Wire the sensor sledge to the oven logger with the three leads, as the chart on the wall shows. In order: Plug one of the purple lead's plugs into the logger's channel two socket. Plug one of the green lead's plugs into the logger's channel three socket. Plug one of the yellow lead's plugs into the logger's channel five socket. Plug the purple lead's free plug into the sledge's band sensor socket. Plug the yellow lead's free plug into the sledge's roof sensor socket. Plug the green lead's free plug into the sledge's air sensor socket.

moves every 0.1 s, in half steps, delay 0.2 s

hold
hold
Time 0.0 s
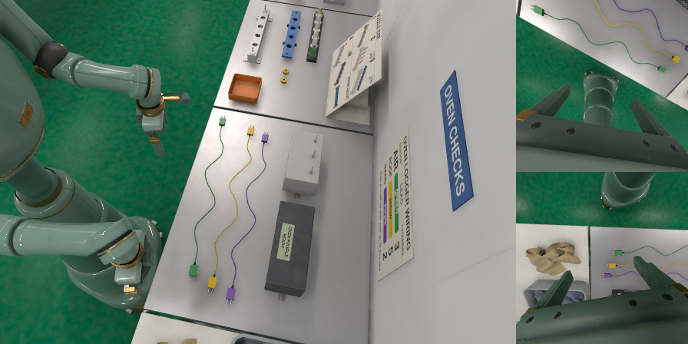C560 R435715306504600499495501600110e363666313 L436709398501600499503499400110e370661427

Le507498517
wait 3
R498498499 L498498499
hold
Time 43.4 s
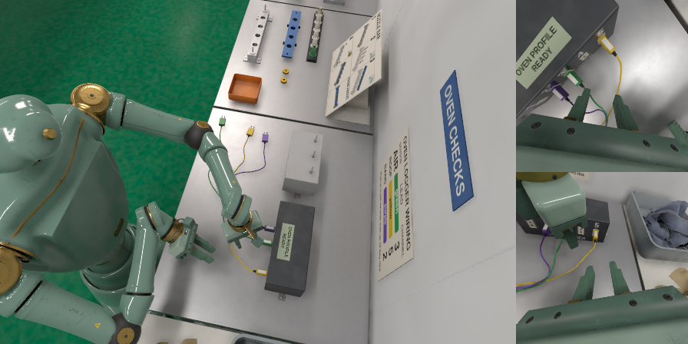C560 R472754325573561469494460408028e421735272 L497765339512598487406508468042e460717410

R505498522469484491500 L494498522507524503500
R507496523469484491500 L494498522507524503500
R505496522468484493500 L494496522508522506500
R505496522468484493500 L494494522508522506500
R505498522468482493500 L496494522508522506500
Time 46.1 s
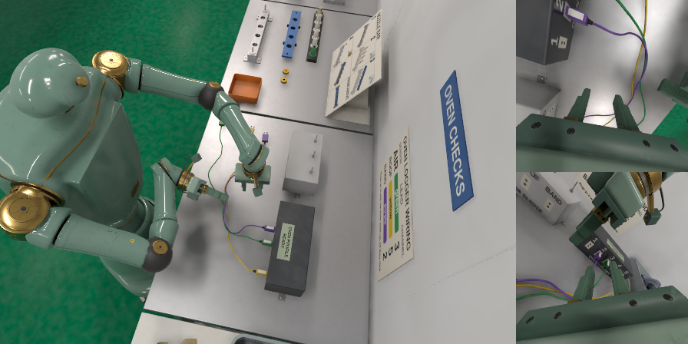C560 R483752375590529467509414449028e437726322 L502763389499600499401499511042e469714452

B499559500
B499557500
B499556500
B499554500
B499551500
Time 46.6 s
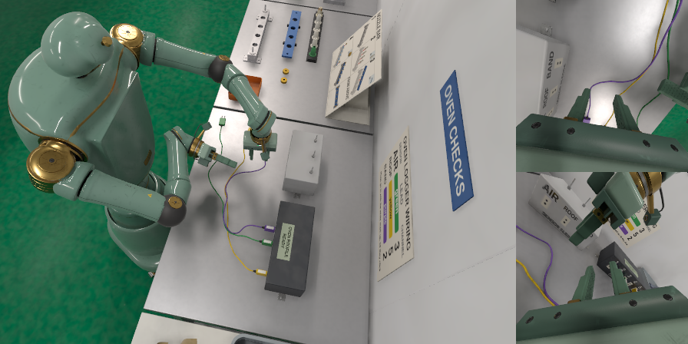C560 R488752404590529467509414449028e444726353 L508763417499600499401499511042e475714483

B499547500
B499543500
B499538500
B499533500
B499527500
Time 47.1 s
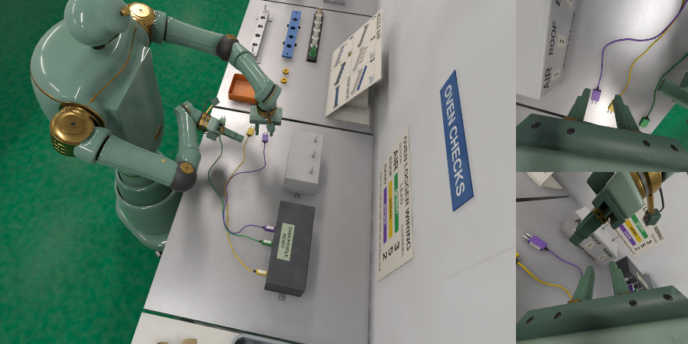C560 R494752433590529467509414449028e449726380 L513763447499600499401499511042e480714510

B500521500
B500514500
R499500497 B500507500
hold
hold
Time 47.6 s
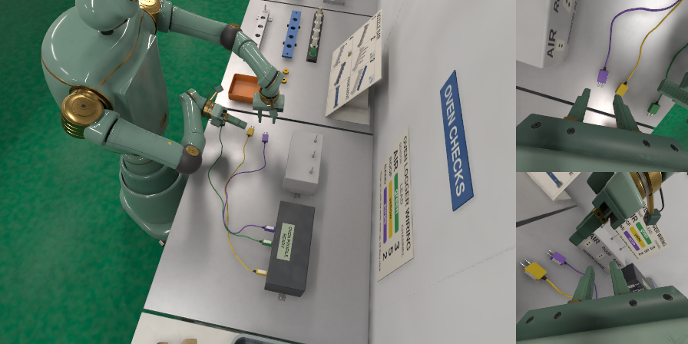C560 R497752447590529467509414449028e451726393 L516763461499600499401499511042e482714523

hold
hold
L499540502
L499582502
L499594502
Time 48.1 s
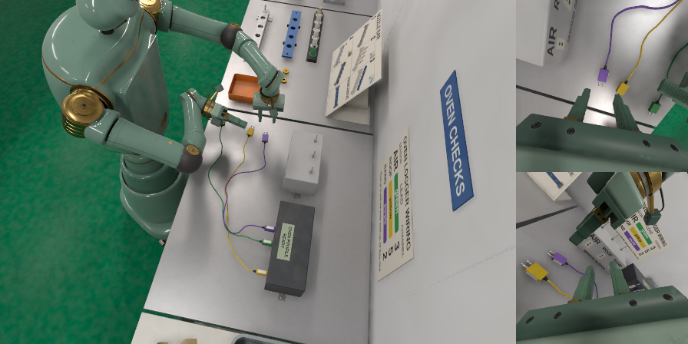C560 R497752447590529467509414449028e451726394 L516763461499600499401499511042e483714524

L499586502
L499570502
L499548502
L499524502
L499508502
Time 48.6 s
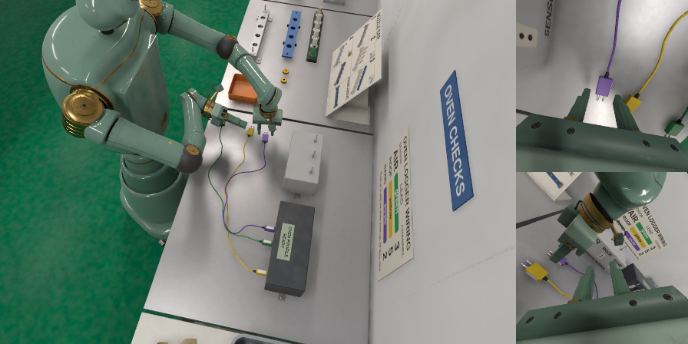C560 R497752447590529467509414449028e451726394 L516786461498600499401498511042e478726522

hold
L500498500500502500500
hold
hold
hold
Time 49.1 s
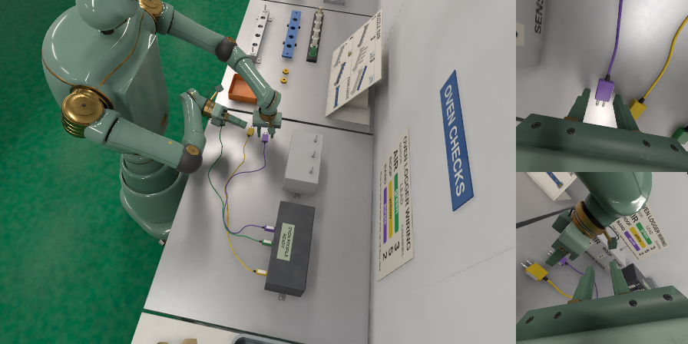C560 R497752447590529467509414449028e451726394 L516789462499600499401499512042e477727521

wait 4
L497498501500500500460
L497498501500500500460
L500500500500500500466
L500500500
L499486502
L497464501504504502500
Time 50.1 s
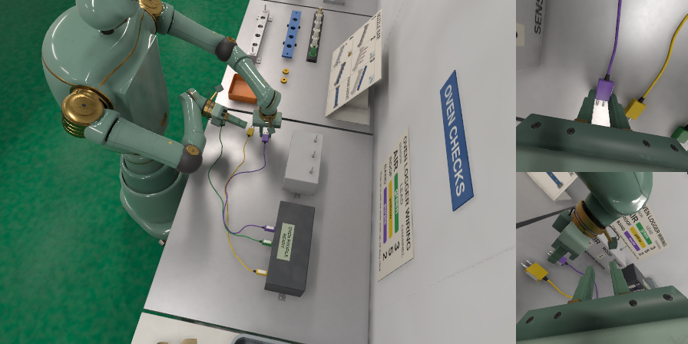C560 R497752447590529467509414449028e451726394 L516789462498600499401499512024e477727521

L496454503507514503500
L496460503512522508500
R500500504 L498466504515526510500
R500504513500498500500 L496466503517528510500
R502506523 L494466504517528510500
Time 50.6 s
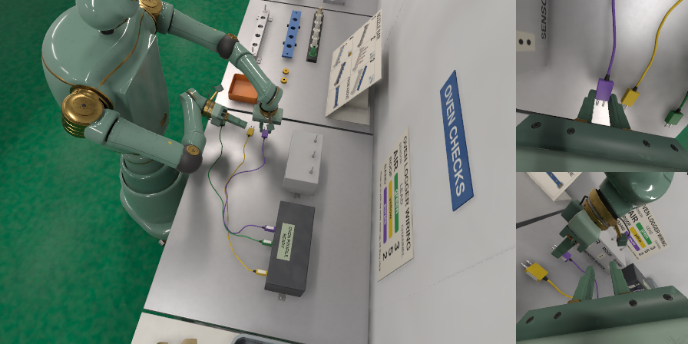C560 R497752447590528467509414449028e451726394 L515781462496600504402495522024e479723520

R506504529503498499500 L492466503517528510500
R508504530503498499500 L492468503518528509500
R510502529 L492468503517528510500
R511500528 L493468501517528510500
R510500525497500501500 L495466502515528510500
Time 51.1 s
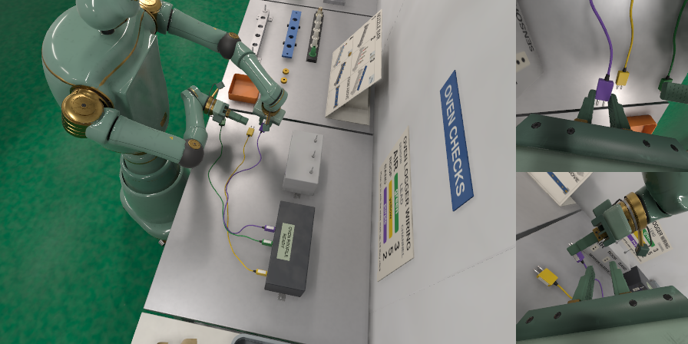C560 R498754453591528469509415449028e452725399 L514771464490597522413480545024e481715511

R510500520497502501500 L493464501515528510500
R511498519 L493466501517528510500e501458470
R509496513500502500500 L496468500517528510500e500454469
R510494507 L496466500515528510500e498458472
R507494503 L495472502513522506500e498470481
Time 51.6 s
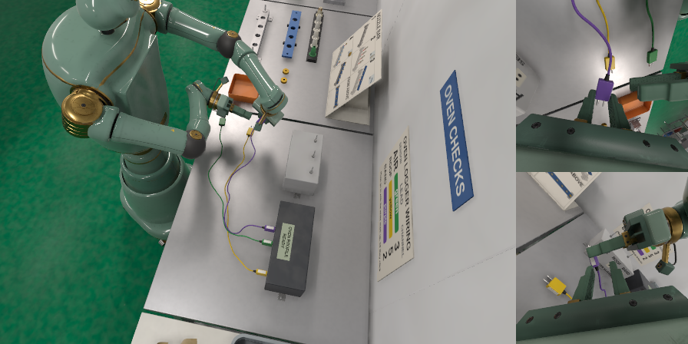C560 R502754460590528467509414450028e454724407 L513762465489591540431464562024e482706503

Le499486493
hold
hold
R516504499
R531508495 L498498499
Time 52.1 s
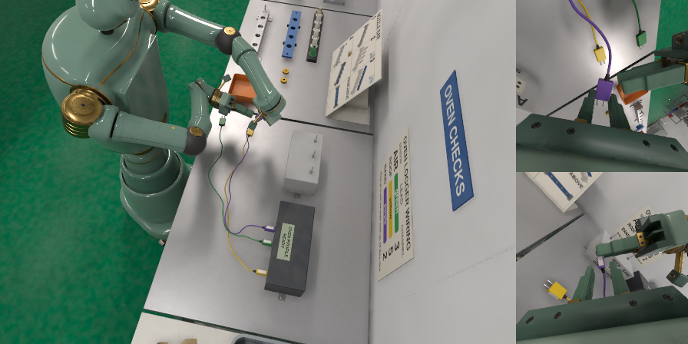C560 R503753461590528467508414450028e454723408 L512757466491586550443455568024e481699499

R530508492
R527506491
R520506492
R512504494
R505502498
